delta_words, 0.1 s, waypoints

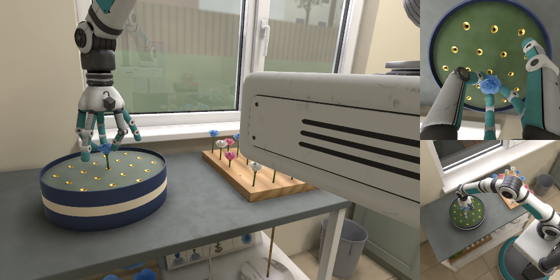R -262 194 602, 1 100 0, -93 1 37, 39, tips 0 -26 146, 90 -29 145, 17 22 147, -17 23 146, -90 -29 145. Base. Camera 347, 1 28 96, 100 -3 0

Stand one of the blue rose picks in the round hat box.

R down 4 close 14t500507497i500500500m496494497r504496498l501500500 B500500500
